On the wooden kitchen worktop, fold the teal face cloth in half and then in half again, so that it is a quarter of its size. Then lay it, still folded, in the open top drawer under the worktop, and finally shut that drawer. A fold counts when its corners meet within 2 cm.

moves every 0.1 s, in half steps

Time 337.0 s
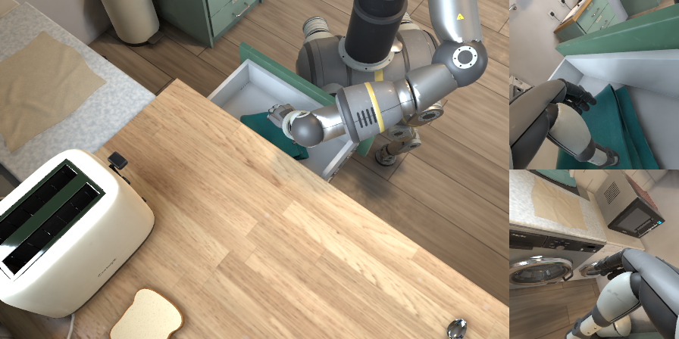C564 R460645485500600500400500492081t513490603i518589604m503589605r489590602l476588586e489601567 L511722387497600508538508408068t512501604i518420605m503421605r489420602l477420590e590652378

L488508521498516499500t500501500i500499500m501499500r500499500l500499499
L486510520497514500500t500504500i500496500m501496500r500496500l499497498
L489512517497514500500t500506499i500494499m500494500r500493500l499495498
L492508509500508500500t500508499i500493499m500492500r500492500l500495498
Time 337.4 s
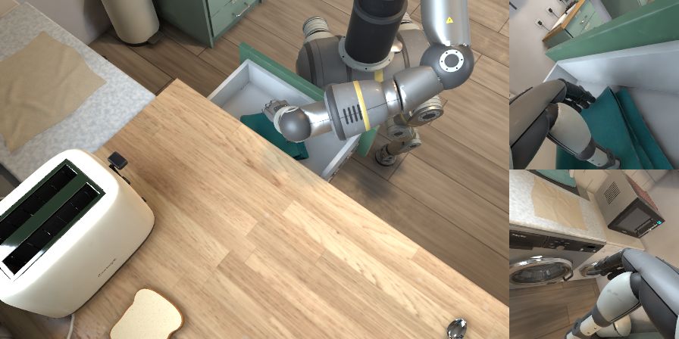C564 R460645485499600500400499492081t513490603i518589604m503589605r489590602l476588586e489601567 L509724391498600506529507404079t512507604i518414605m503415605r489414602l476415587e585655379

hold
Ll500498499
hold
hold
L497502503
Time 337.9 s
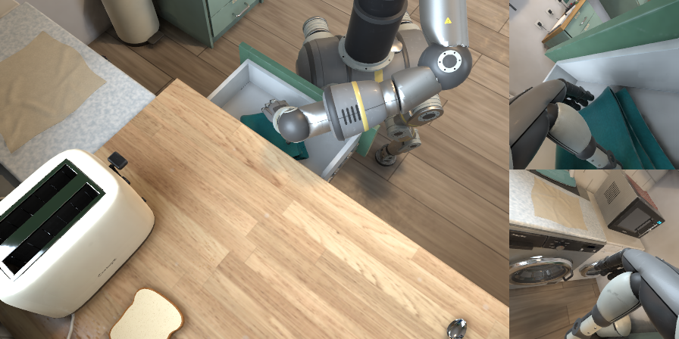C564 R460645485500600500400499492081t513490603i518589604m503589605r489590602l476588586e489601567 L509724391498600507529507404080t512511603i518411604m503411605r489410602l476412586e584655379

L495504503
L496506502
L500506500498500499500
L503508500
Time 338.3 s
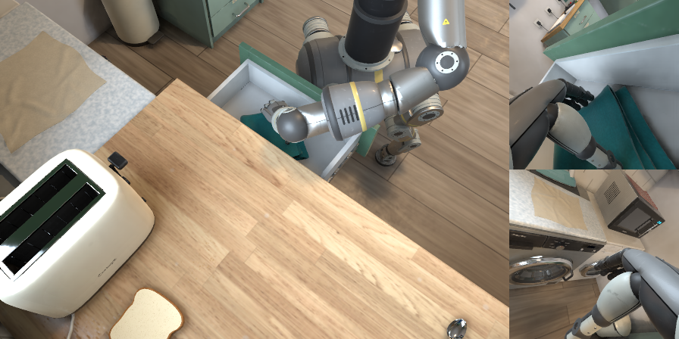C564 R460645485500600500400500492081t513490603i518589604m503589605r489590602l476588586e489602567 L508726392498600506529506404080t512511603i518411604m503411605r489410602l476412586e584656379

L500506500
L500504500
hold
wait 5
L500502497
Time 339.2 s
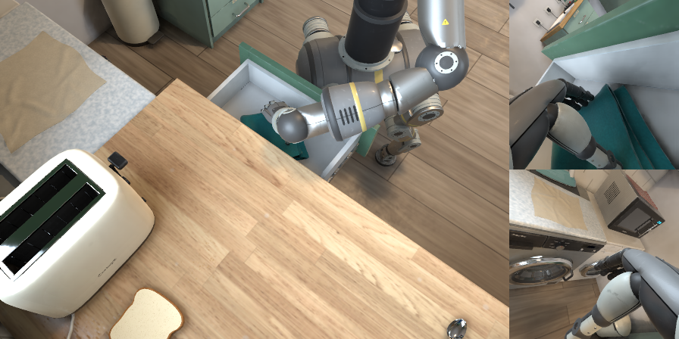C564 R460645485500600500400499492081t513490603i518589604m503589605r489590602l476588586e489601567 L508726392498600506529506404080t512511603i518411604m503411605r489410602l476412586e584657380

L500506494
L500506494
L501506496
hold
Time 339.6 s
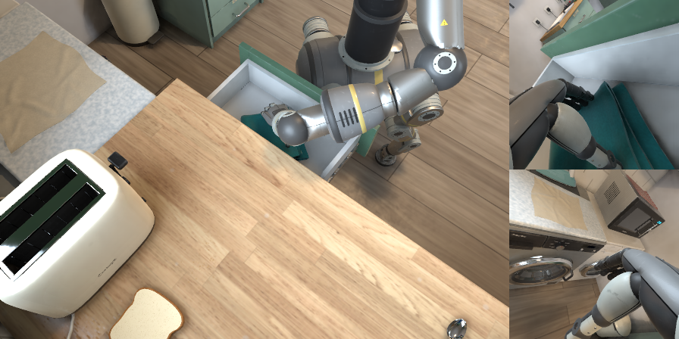C564 R460645485500600500400499492081t513490603i518589604m503589605r489590602l476588586e489601567 L508727391498600506529506404080t512511603i518411604m504411605r489410602l476412586e583657380

hold
hold
Lt501500500
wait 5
L498502499500494500500
L498502499501488498500
L500502500503484497500
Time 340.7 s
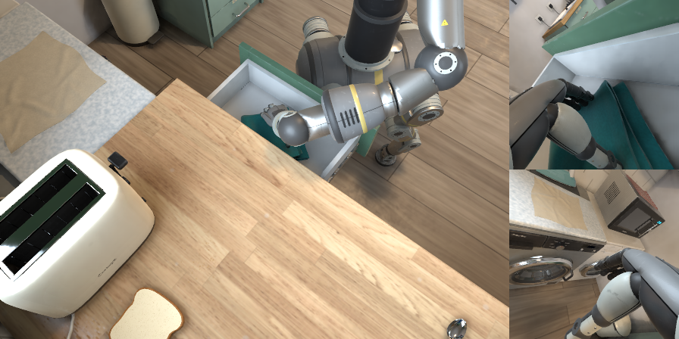C564 R460645485500600500400500492081t513490603i518589604m503589605r489590602l476588586e489601567 L508728390499600506533506406080t513511603i518411604m504411605r489410602l476412586e584657380

L500502500503484497500t501500500
L500502500501484498500
L500502500501486498500t501499500
L500500500501486496500
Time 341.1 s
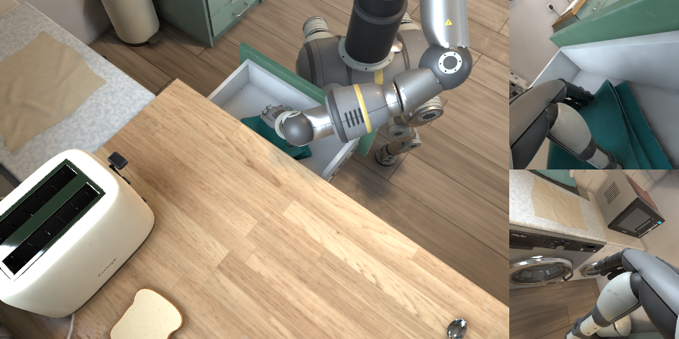C564 R460645485500600500400500492081t513490603i518589604m503589605r489590602l476588586e489601567 L508728390500600507543507410080t513511603i518411604m504411605r489410602l476412586e586657380

L500500503503484497500
L502500504503484497500t501498500
L502500504503484497500
L500500503501484498500
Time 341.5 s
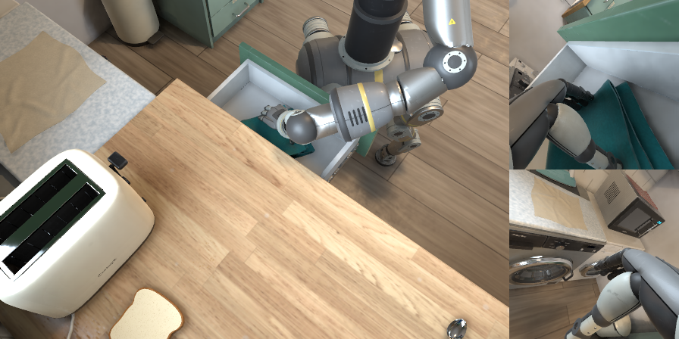C564 R460645485500600500400499492081t513490603i518589604m503589605r489590602l476588586e489601567 L508728391501600509554507416080t513509603i518411604m504411605r489410602l476412586e588657380

L502502504501486498500t500498500
L503500503501492498500
hold
hold
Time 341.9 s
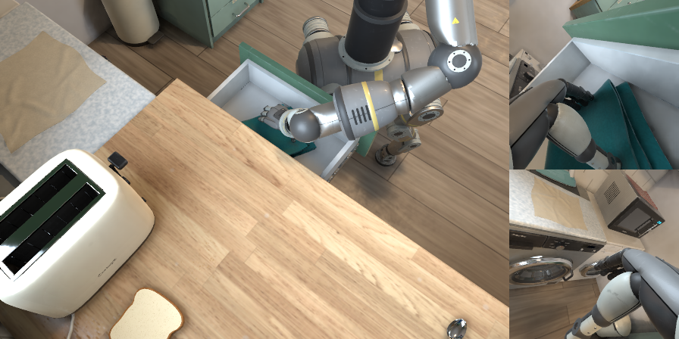C564 R460645485500600500400500492081t513490603i518589604m503589605r489590602l476588586e489601567 L509728391502600510559507420080t513507603i518411604m504410605r489410602l476412586e590656380

L500502500
hold
hold
hold
hold
hold
hold
hold
hold
hold
hold
hold
Lt501499500
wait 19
Lt500500501
hold
Lt500499500
hold
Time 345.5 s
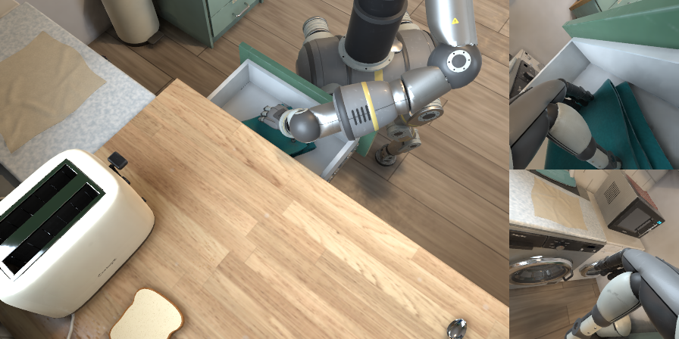C564 R460645485500600500400499492081t513490603i518589604m503589605r489590602l476588586e489601567 L509728391502600510559507420080t513507603i518411604m504410605r489410602l476412586e590656380

hold
hold
hold
hold
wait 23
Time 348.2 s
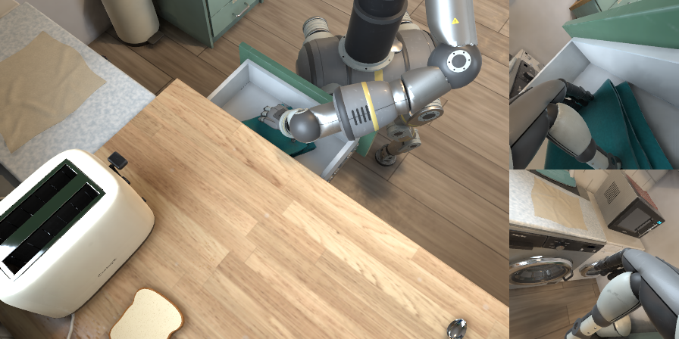C564 R460645485500600500400499492081t513490603i518589604m503589605r489590602l476588586e489601567 L509728391502600510559507420080t513507603i518411604m504410605r489410602l476412586e590656380

hold
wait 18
L500500503501494498500
L502500504501488498500e510492498
L503500505501484498500e511492499
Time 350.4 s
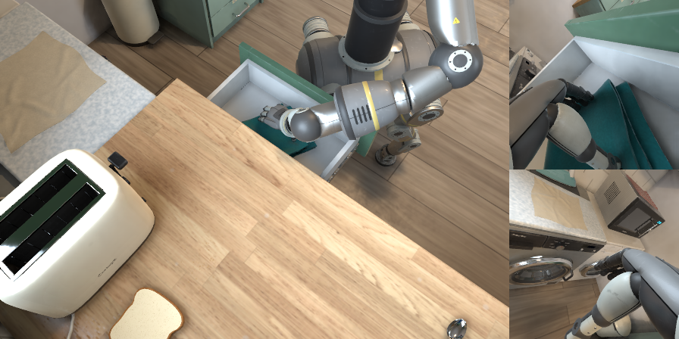C564 R460645485500600500400500492081t513490603i518589604m503589605r489590602l476588586e489601567 L509728392502599510563507422080t513507603i518411604m504410605r489410602l476412586e591656380

L503500505504484498500e511494499
L503502505504484498500
L502502504501484498500
L500498506501484498500
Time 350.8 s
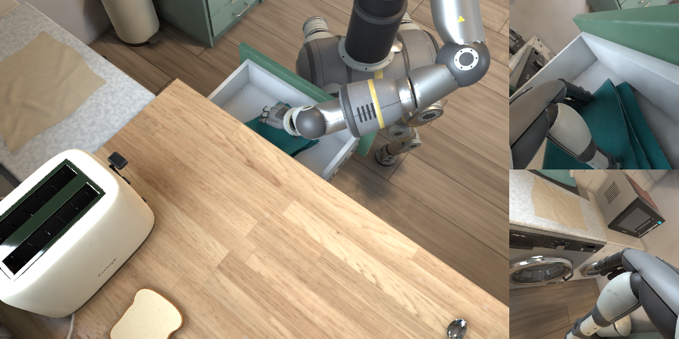C564 R460645485500600500400500492081t513490603i518589604m503589605r489590602l476588586e489601567 L509728393502599512571507430080t513507603i518411604m504410605r489410602l476412586e593654380

L503498505504486498500
L503502505504486498500
L500502506503484500500
L500502506501484498500
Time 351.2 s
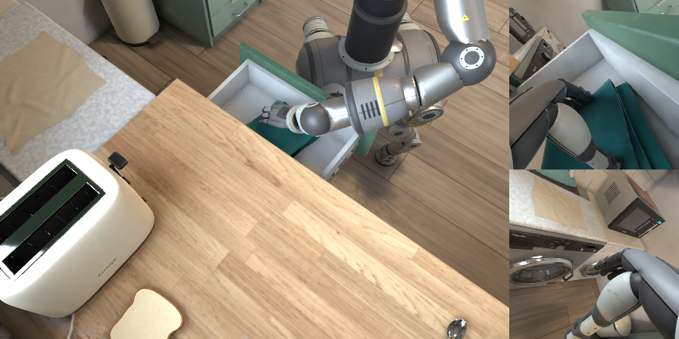C564 R460645485500600500400500492081t513490603i518589604m503589605r489590602l476588586e489601567 L510728394502599515579508439080t513507603i518411604m504410605r489410602l476412586e596654380

L502500507501486498500
L502500504503492500500t501500500
hold
hold
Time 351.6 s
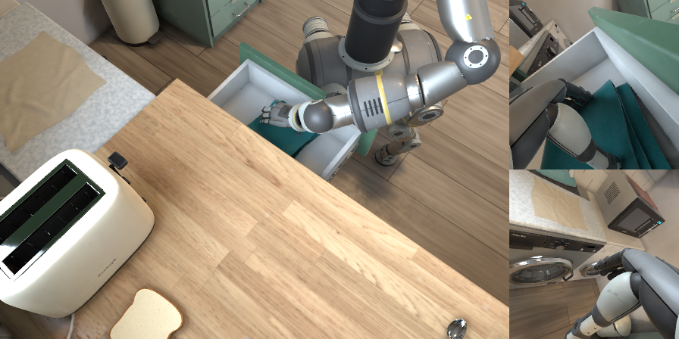C564 R460645485500600500400499492081t513490603i518589604m503589605r489590602l476588586e489601567 L510728395501599516583508444080t513507603i518411604m504410605r489410602l476412586e597654380

hold
hold
hold
hold
hold
hold
hold
hold
hold
hold
hold
hold
hold
hold
hold
hold
hold
hold
hold
hold
hold
hold
hold
hold
hold
hold
hold
hold
hold
hold
Lt501500500
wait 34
Lt500499500
hold
hold
hold
hold
hold
hold
hold
hold
hold
hold
hold
hold
hold
hold
L502500501500498500500
L504500501500494500500
L507500501500490500500
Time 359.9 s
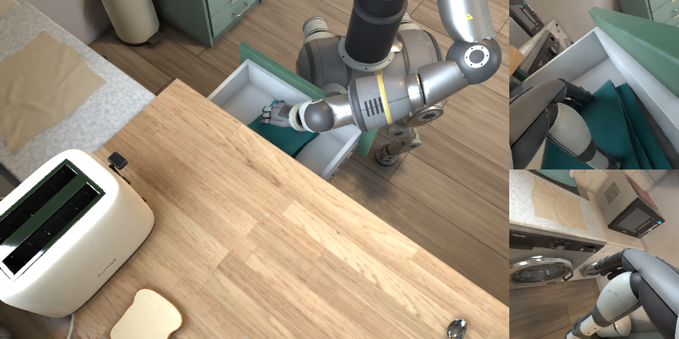C564 R460645485500600500400500492081t513490603i518589604m503589605r489590602l476588586e489601567 L510728395501599516584508446080t513506603i518411604m504410605r489410602l476412586e598653380

L509502502500488500500
L509502505500490500500t500501500
L509502508500492500500
L509500505500494500500
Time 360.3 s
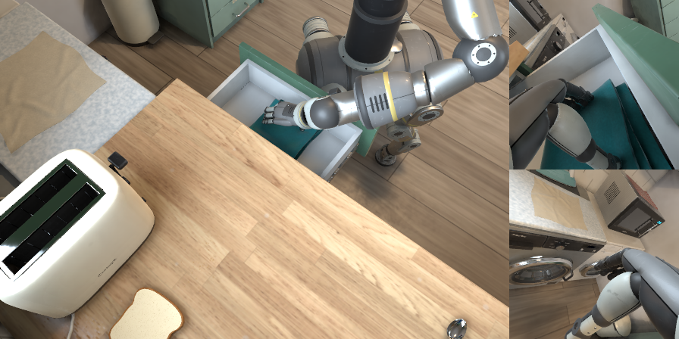C564 R460645485500600500400500492081t513490603i518589604m503589605r489590602l476588586e489601567 L512728396500599516587508451080t513506603i518411604m504410605r489410602l476412586e601652380

L506500505500496500500t501500500
L506502505
L505502507
L503500505
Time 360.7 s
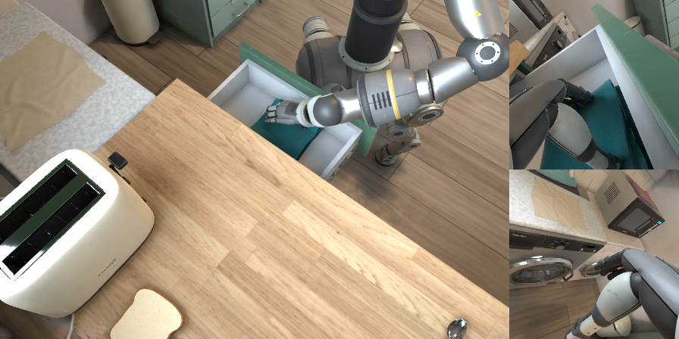C564 R460645485500600500400500492081t513490603i518589604m503589605r489590602l476588586e489601567 L513728397500599516588508454080t513506603i518411604m504410605r489410602l476412586e602651380

L505500507
Lt502500500
L503500503
hold
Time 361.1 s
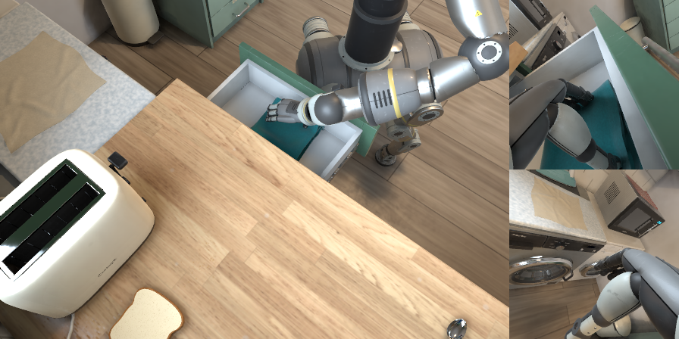C564 R460645485500600500400499492081t513490603i518589604m503589605r489590602l476588586e489601567 L514728398500599516588508453080t513506603i518411604m504410605r489410602l476412586e602651380

hold
hold
hold
hold
hold
hold
hold
hold
hold
hold
hold
hold
Lt500501500
hold
hold
hold
hold
hold
hold
hold
hold
hold
hold
hold
hold
hold
hold
hold
hold
hold
hold
hold
hold
hold
hold
hold
hold
hold
hold
hold
hold
hold
hold
hold
hold
hold
hold
hold
hold
hold
hold
hold
hold
hold
hold
hold
hold
hold
hold
hold
hold
hold
hold
Lt501500500
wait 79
Lt500501500
Lt500501500
Lt500500499
Lt500499500
Lt501500500
Lt500500501
hold
hold
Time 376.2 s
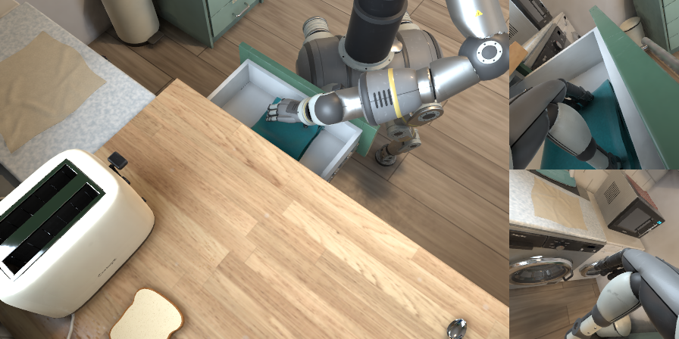C564 R460645485500600500400499492081t513490603i518589604m503589605r489590602l476588586e489601567 L514728398500599516588508454080t513506603i518411604m504410605r489410602l476412586e603651380

hold
hold
hold
Lt500500499
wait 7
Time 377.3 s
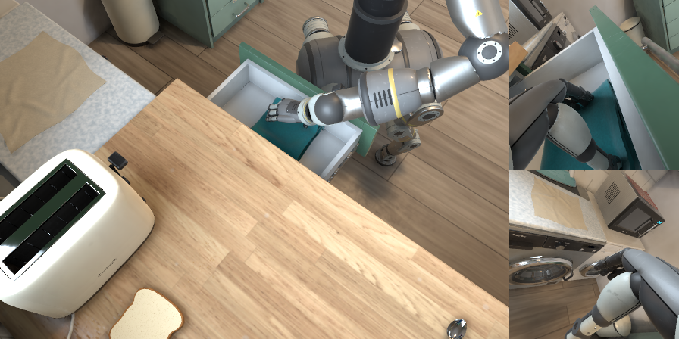C564 R460645485500600500400499492081t513490603i518589604m503589605r489590602l476588586e489601567 L514728398500599516588508454080t513506602i518411604m504410605r489410602l476412586e603651380

L500500500498502499500
L500500503500504497500
hold
L500500500500502497500t501500500
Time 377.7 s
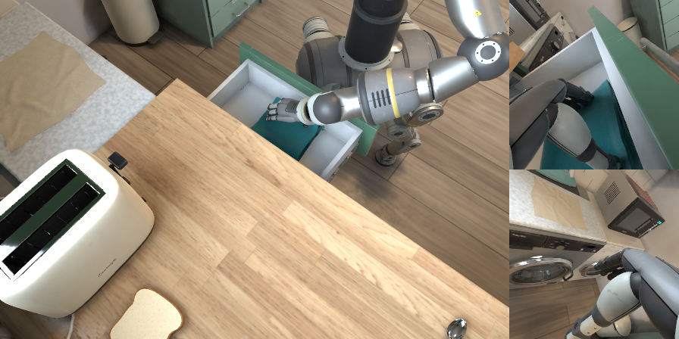C564 R460645485500600500400500492081t513490603i518589604m503589605r489590602l476588586e489601567 L514728398501599516587506452080t513506602i518411604m504410605r489410602l476412586e602651380

hold
L502500501498502499500
L500500503498502499500t500501501
L500498503500502497500t500500501
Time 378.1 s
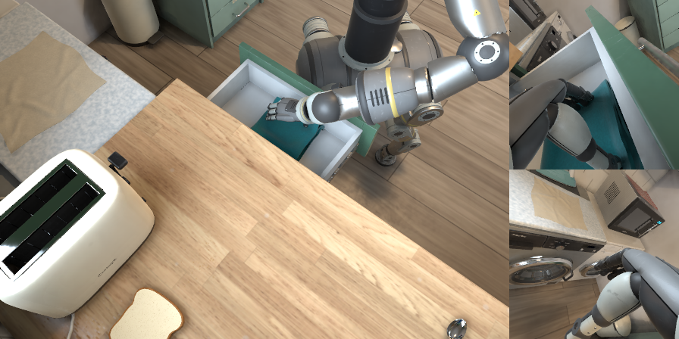C564 R460645485500600500400499492081t513490603i518589604m503589605r489590602l476588586e489601567 L514728399503599515587505451080t514507603i518411604m504410605r489410602l476412586e601650379

L499498502500502497500
L500500500500504497500
L500500500497504497500
Lt500501500
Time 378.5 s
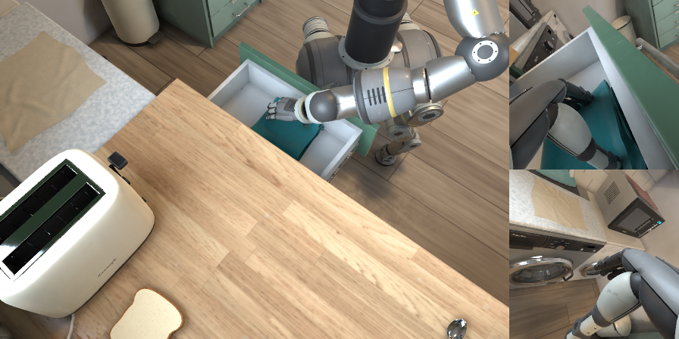C564 R460645485500600500400499492081t513490603i518589604m503589605r489590602l476588586e489601567 L514727399505599513586502449080t513506603i518411604m504410605r489410602l476412586e600649379

L502498501500502497500t499504500
L502498501500502497500
L499498502498502496500
Lt500501500
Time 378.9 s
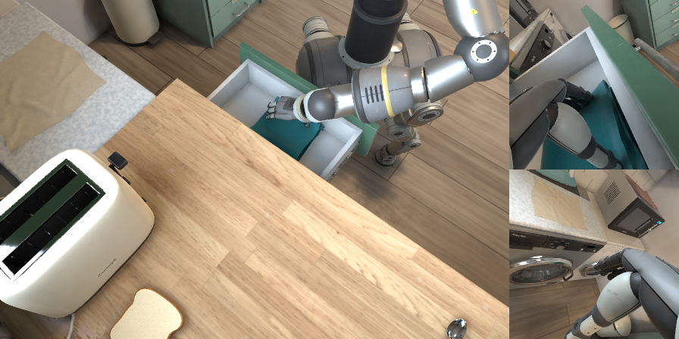C564 R460645485500600500400499492081t513490603i518589604m503589605r489590602l476588586e489601567 L514727399508599513585500448080t513510603i518411604m503410605r489410602l476412586e598648378

L500500500
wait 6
L500502500
L502504501
hold
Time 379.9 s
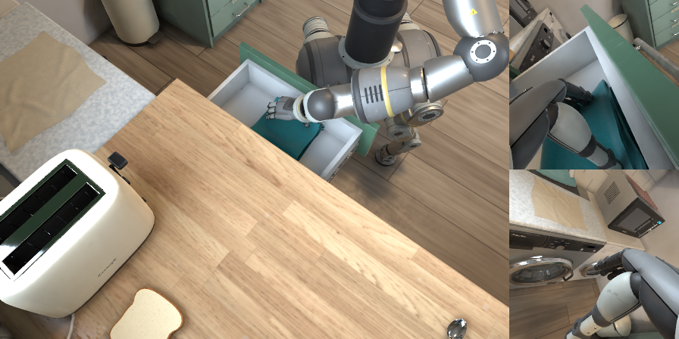C564 R460645485500600500400499492081t513490603i518589604m503589605r489590602l476588586e489601567 L515727399508599513585500448080t513510603i518411604m503410605r489410602l476412586e598648378

L502502501
L503502503
L503502505
L503502505
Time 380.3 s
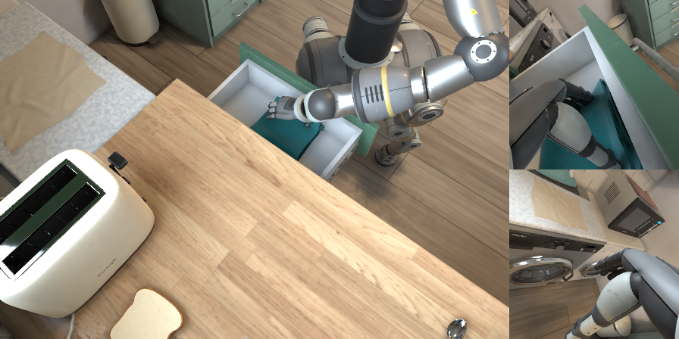C564 R460645485500600500400499492081t513490603i518589604m503589605r489590602l476588586e489601567 L515728399508599513585500448080t513510603i518411604m503410605r489410602l476412586e599648378

L505502504
L505500504
hold
L503500503
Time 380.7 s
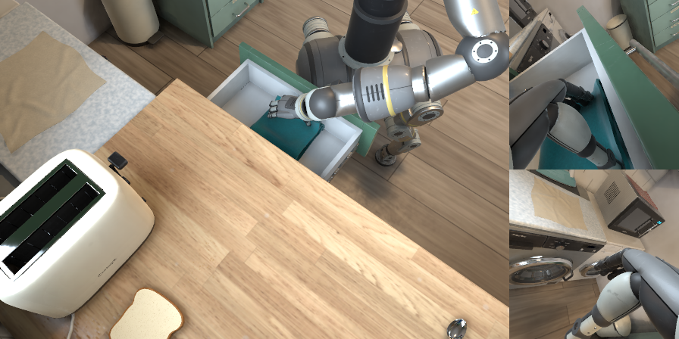C564 R460645485500600500400499492081t513490603i518589604m503589605r489590602l476588586e489601567 L516728400508599513585500447080t512510603i518411604m503410605r489410602l476412586e599648378

Lt501501500
L502500501
hold
hold
hold
hold
Lt502500500
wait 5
L500498500
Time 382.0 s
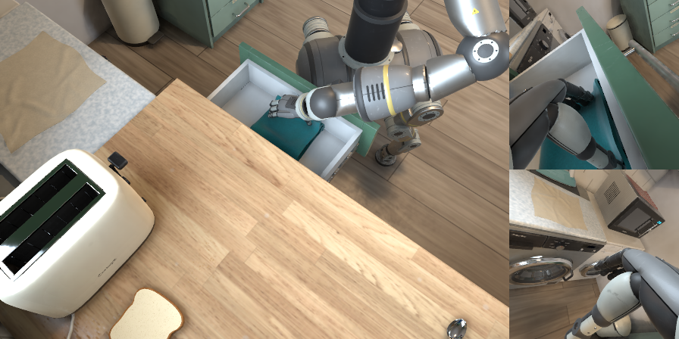C564 R460645485500600500400499492081t513490603i518589604m503589605r489590602l476588586e489601567 L516728400508599513585500447080t513511603i518411604m503410605r489410602l476412586e599648378

hold
L500498500
hold
L500498500
hold
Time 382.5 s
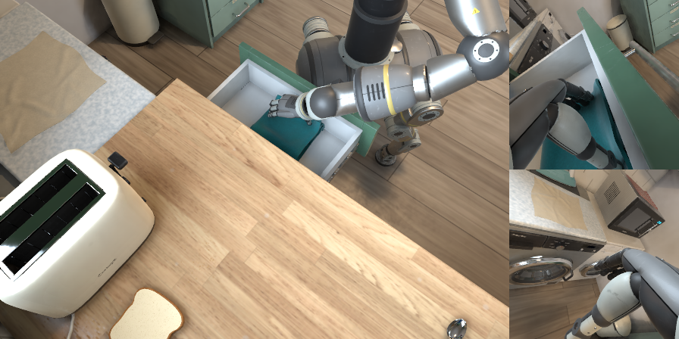C564 R460645485500600500400499492081t513490603i518589604m503589605r489590602l476588586e489601567 L516727400508599513585500447080t513511603i518411604m503410605r489410602l476412586e599647378

L500498500
L500498500t500499500
L500498500
L500498500
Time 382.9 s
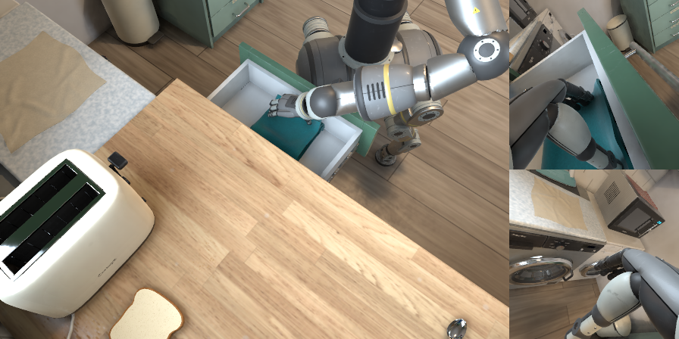C564 R460645485500600500400499492081t513490603i518589604m503589605r489590602l476588586e489601567 L516727400508599513585500447080t513510603i518411604m503410605r489410602l476412586e599647377

L500498500t500499500
L502496501
L500496503t500501500
L499496502
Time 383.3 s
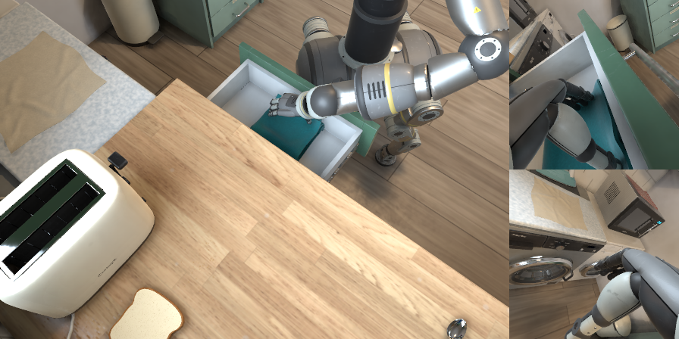C564 R460645485500600500400499492081t513490603i518589604m503589605r489590602l476588586e489601567 L516726400508599513585500447080t512509603i518411604m503410605r489410602l476412586e600646377

L498496499
L498494496
L495490491
L493488486e495490493
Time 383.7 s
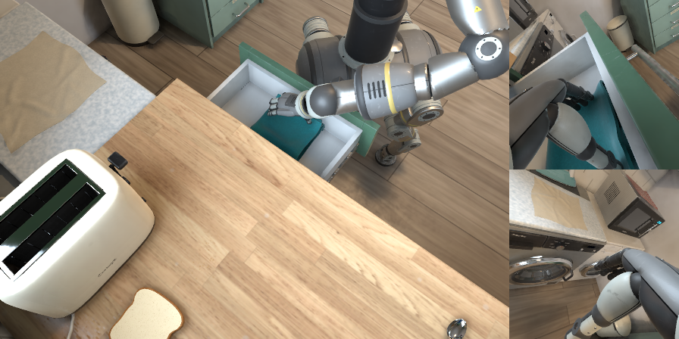C564 R460645485500600500400499492081t513490603i518589604m503589605r489590602l476588586e489601567 L515724400508599513585500447080t513511603i518411604m503410605r489410602l476412586e599646377

L495488478e497490495
L496488471e500492497
L500488463e503496500
L503490459e504498501
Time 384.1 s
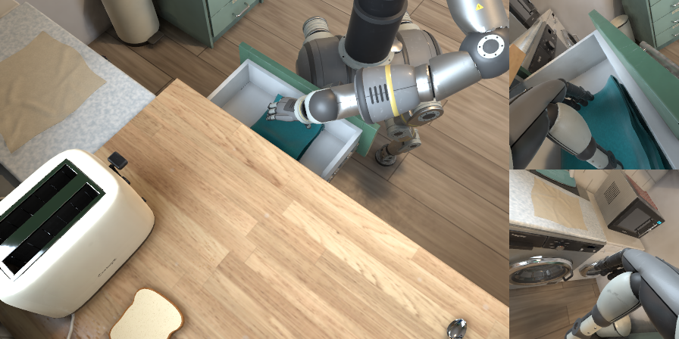C564 R460645485499600500400499492081t513490603i518589604m503589605r489590602l476588586e489601567 L515722394508599513585500447080t513511603i518411604m503410605r489410602l476412586e599644376

L505494460e506500502
L505494465e506500502
L508498475e504500501
L506498484e504498501
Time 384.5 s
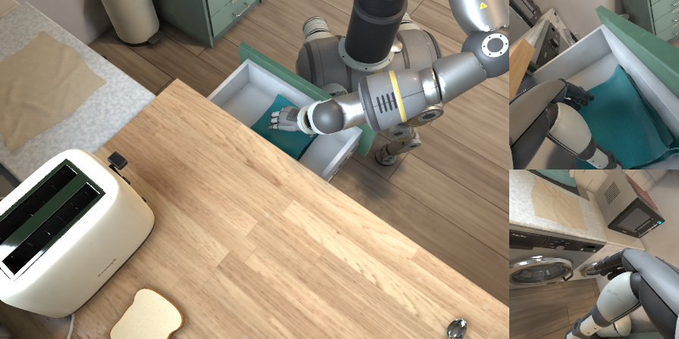C564 R460645485499600500400499492081t513490603i518589604m503589605r489590602l476588586e489601567 L516721386508599513585500447080t513511603i518411604m504410605r489410602l476412586e600644377

Le503498500
L501498498
hold
hold
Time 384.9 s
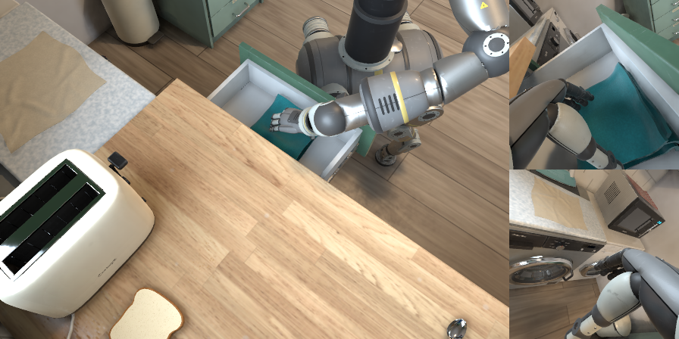C564 R460645485500600500400500492081t513490603i518589604m503589605r489590602l476588586e489601567 L516720385508599513585500447080t513511603i518411604m504410605r489410602l476412586e600644377

L498500506500500503500
L496500515502500504500
L493504520502500504500
L490506521502498504500
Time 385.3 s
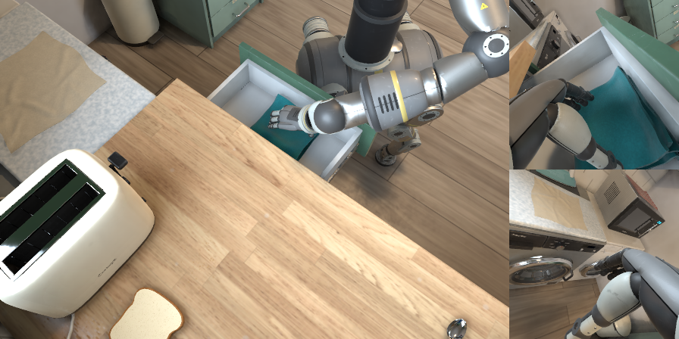C564 R460645485499600500400499492081t513490603i518589604m503589605r489590602l476588586e489601567 L516721388506599513585502447080t513511603i518411604m504410605r489410602l476412586e601645377

L490508521502498504500
L492508522503500505500
L492508519503500505500
L494512516502498504500
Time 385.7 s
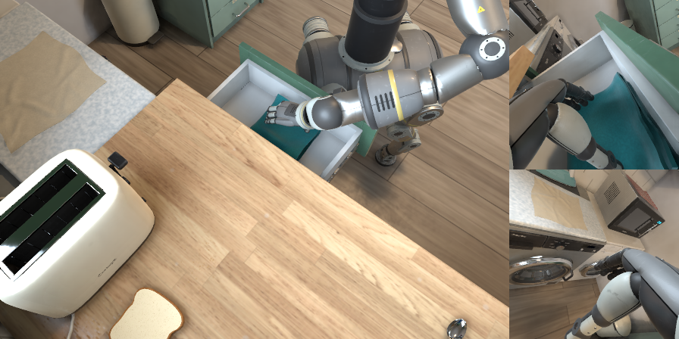C564 R460645485500600500400499492081t513490603i518589604m503589605r489590602l476588586e489601567 L514722392502599515585506448080t513511603i518411604m504410605r489410602l476412586e601648378

L494516513
L494518510502500501500
L496516507
L498514506
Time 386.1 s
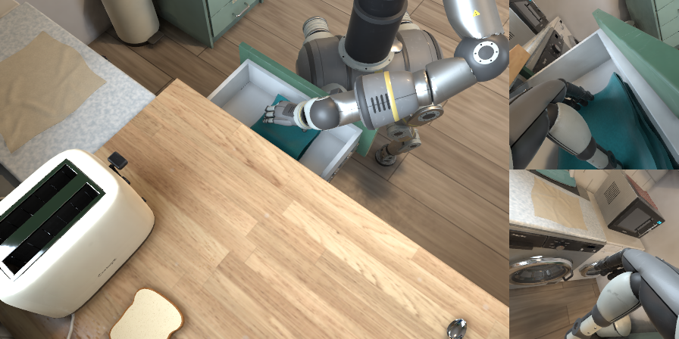C564 R460645485500600500400500492081t513490603i518589604m503589605r489590602l476588586e489601567 L512726395501599516585508449080t513511603i518411604m504410605r489410602l476412586e600651380

L497512503
L497510500
L497506497
L497502495
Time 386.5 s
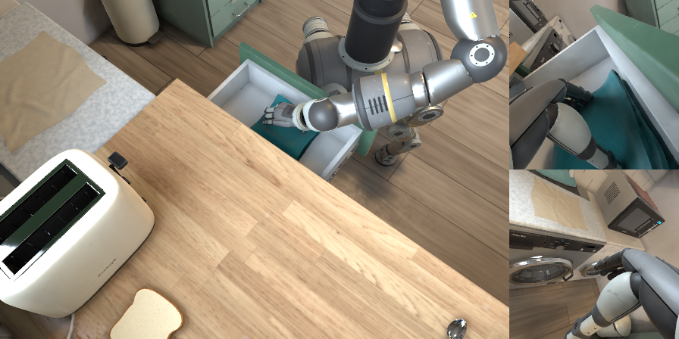C564 R460645485500600500400499492081t513490603i518589604m503589605r489590602l476588586e489601567 L512728395501599516585507449080t513511603i518411604m504410605r489410602l476412586e599652380

L495500491
L493502489
L490502487
L489502488
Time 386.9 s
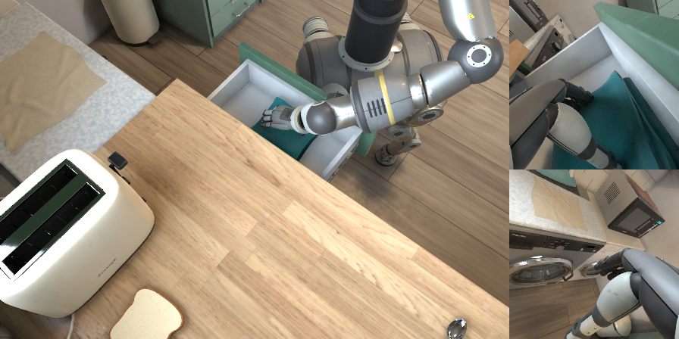C564 R460645485500600500400499492081t513490603i518589604m503589605r489590602l476588586e489601567 L510728393501599516586508449080t513511603i518411604m504410605r489410602l476412586e598653380

L487500487t499499500
L489502485
L489500485
L491502489
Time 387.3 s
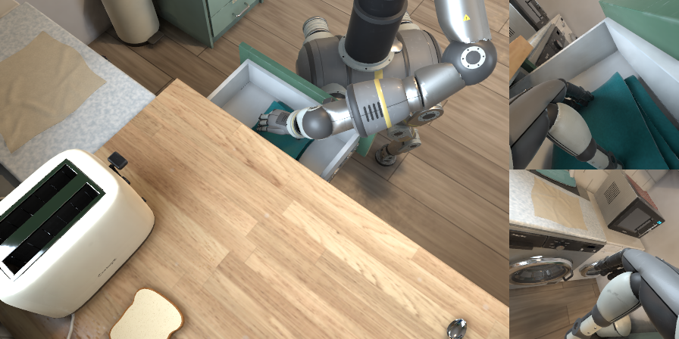C564 R460645485500600500400499492081t513490603i518589604m503589605r489590602l476588586e489601567 L508728390501599516586507449080t513510603i518411604m504410605r489410602l476412586e596654380

L492500491
L495500493t499499500
L497498497t499498500
L497494500
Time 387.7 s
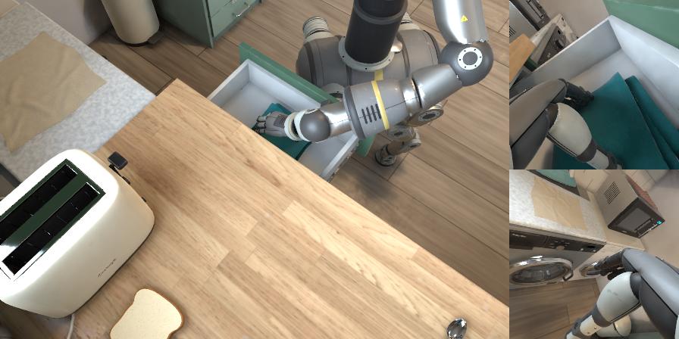C564 R460645485500600500400499492081t513490603i518589604m503589605r489590602l476588586e489601567 L507728389501599516586507449080t513510603i518411604m504410605r489410602l476412586e594655380

L498490499
L501488498499500502500t500496501i500502501m500502500r500502500l500502501e502486491
L507484495499502504500t500498501
L515478489499504507500t500497502l500501501
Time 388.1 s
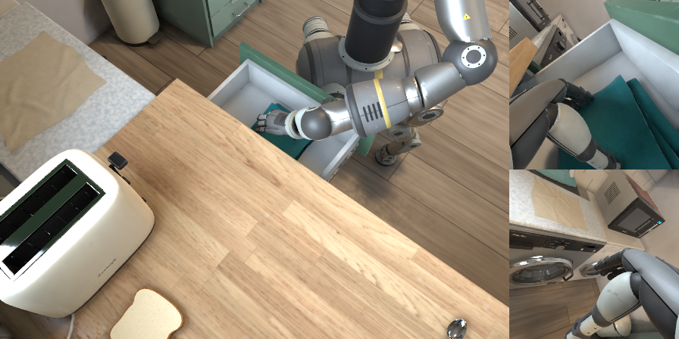C564 R460646485500600500400500492081t513490603i518589604m503589605r489590602l476588586e489602567 L507725388500599515585508448080t512507604i518412605m504412605r489412602l476414586e595652379

L523474485501506508500t500499501i500503501m500504500r500503500l500502501
L530474483499506510500t500495500i500502500m500502500r500501500l500499500
L531476482499508510500t500496500i500504500m500505500r500504500l500502501
L534478481500508513500t500496500i500504500m500505500r500505500l500502501
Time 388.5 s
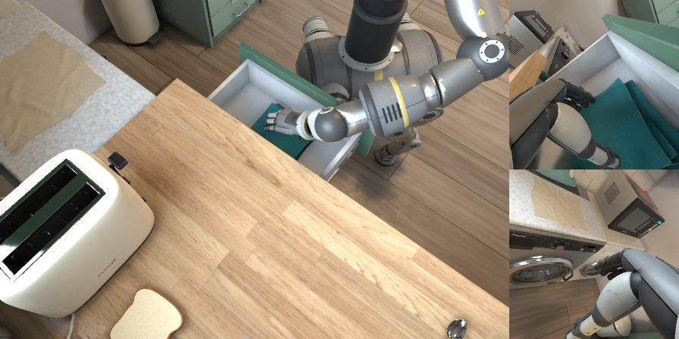C564 R460645485500600500400500492081t513490603i518589604m503589605r489590602l476588586e489602567 L512720385493599515582514444074t512503605i518416605m504415605r489414602l477415588e602651380

L535480480500508513500t500496500i500505500m500505500l500505502
L535482480499508510500t500495500i500505500m500505500r500505500l500505502
L533486483499506510500i500505500m500505500r500505500l500505502
L530490486499506510500t500496500i500504500m500505500r500505500l499503501
